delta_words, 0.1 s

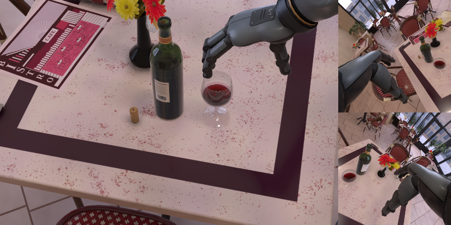R 176 733 1014, 0 100 0, -97 0 23, 96, tips 17 -13 122, 29 106 124, 6 107 125, -18 107 121. L 106 674 628, 0 100 0, 97 0 -23, 96, tips 17 13 122, 29 -106 123, 6 -107 125, -18 -107 121. Camera 1099, -3 79 62, 100 3 0

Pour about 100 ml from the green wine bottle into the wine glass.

hold
